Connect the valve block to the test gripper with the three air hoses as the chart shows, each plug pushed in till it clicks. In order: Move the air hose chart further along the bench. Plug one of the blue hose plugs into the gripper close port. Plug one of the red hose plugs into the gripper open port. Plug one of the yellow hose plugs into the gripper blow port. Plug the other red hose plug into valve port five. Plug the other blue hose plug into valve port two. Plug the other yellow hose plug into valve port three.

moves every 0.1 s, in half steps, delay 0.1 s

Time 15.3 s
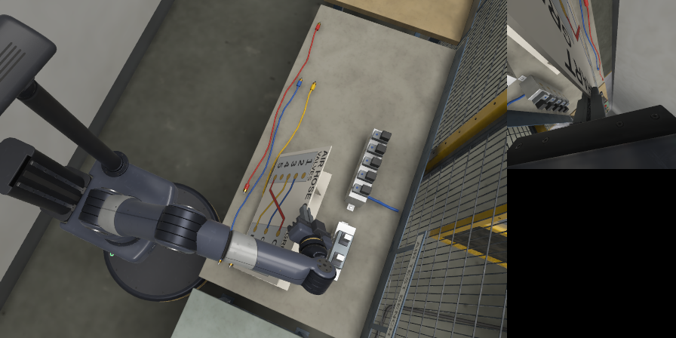C574 R529790311495561579420450533003e453728287

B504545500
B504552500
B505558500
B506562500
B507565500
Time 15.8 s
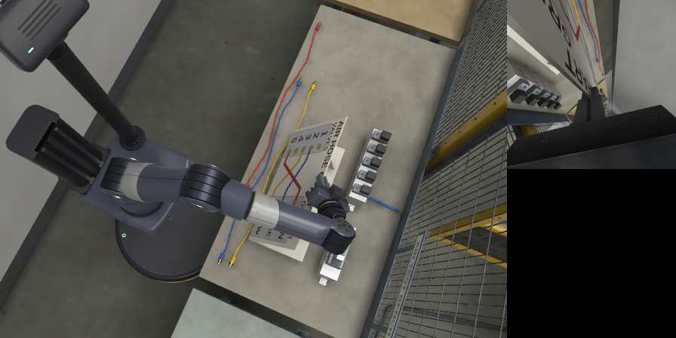C574 R544790338495561579420450533003e469728315

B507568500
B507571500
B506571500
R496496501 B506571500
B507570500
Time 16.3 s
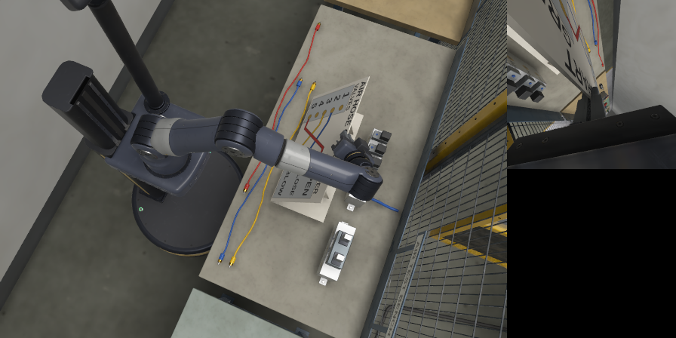C574 R563790371495561579420450533003e488728348

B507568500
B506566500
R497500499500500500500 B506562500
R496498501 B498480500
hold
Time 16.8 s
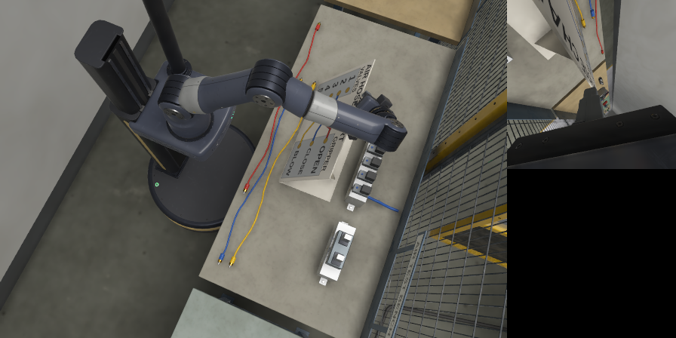C574 R579790398495561579420450534000e503728373

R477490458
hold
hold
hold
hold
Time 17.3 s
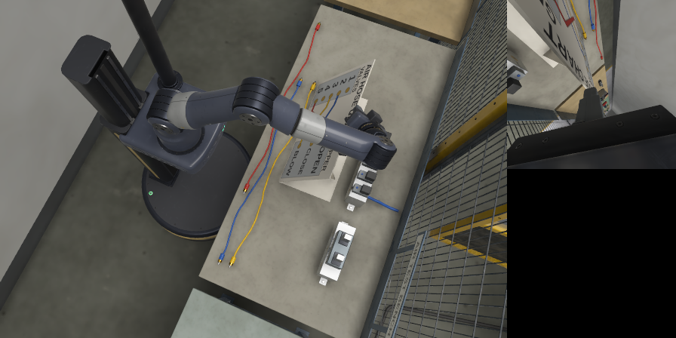C574 R570790385495561579420450533000e496728362

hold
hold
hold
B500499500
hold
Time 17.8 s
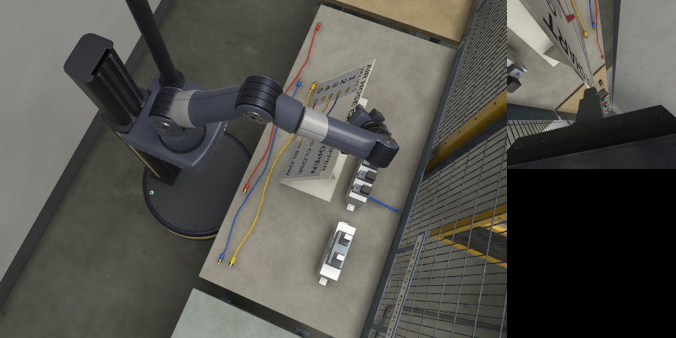C574 R571790385495561579420450533000e497728363

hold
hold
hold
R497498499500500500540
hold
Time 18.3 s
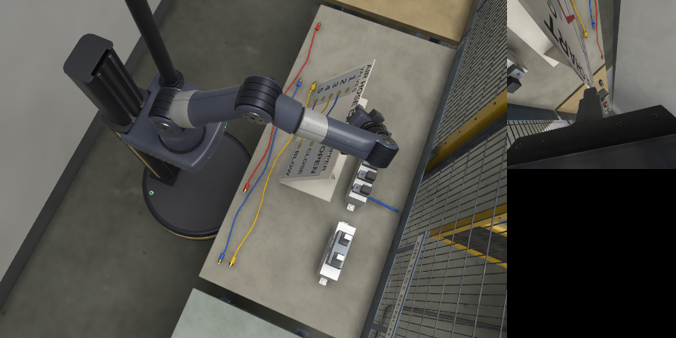C574 R571790385495561579420450533000e496728362

hold
hold
hold
hold
hold
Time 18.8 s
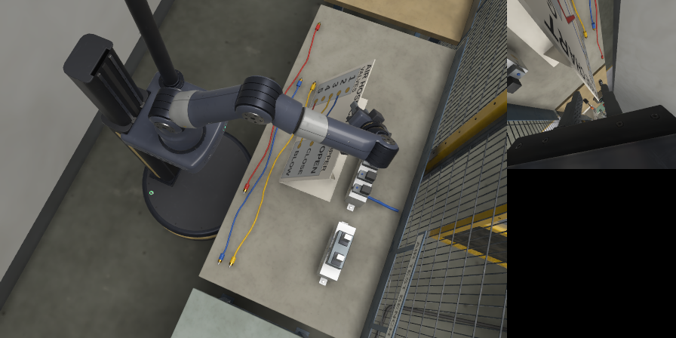C574 R571790385495561579420450533040e496728362

hold
R496502498
R491514494496496501500
R487526492491494504500
R486532490489494505500
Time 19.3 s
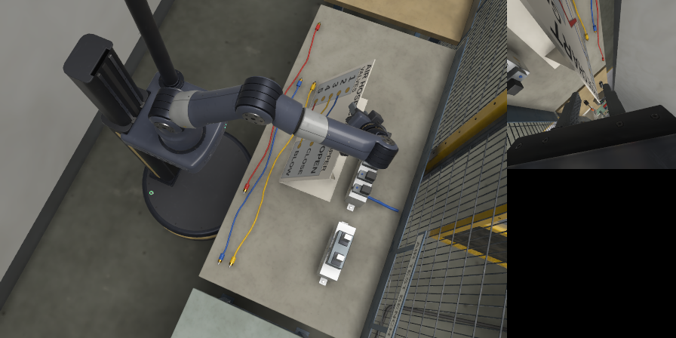C574 R570793384493563577420450533040e497729362

R486532493491494504500
R483530499492494503500
R483526504495496503500
R488518503497498502500
R492510503
